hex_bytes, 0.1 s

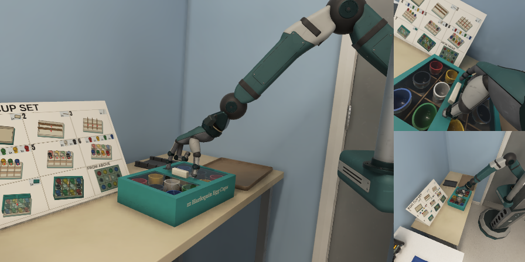R -30 259 876, -18 95 -24, -79 0 61, 57, tips 15 -2 124, 15 95 125, 6 44 72. Base. Camera 354, 1 16 99, 100 -6 0

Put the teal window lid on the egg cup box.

8267FD781800800800699800800800800800800800800800800800800
